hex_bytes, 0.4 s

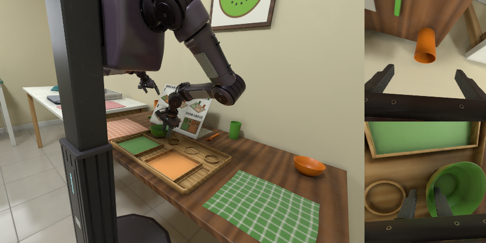R -68 375 906, -21 96 20, -72 -29 64, 30. L -226 234 1408, 29 77 57, -89 1 45, 110. Base. Camera 415, 2 31 95, 100 -7 0

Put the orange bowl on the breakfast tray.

7F980874F800800800B97800800800800800800000800800800
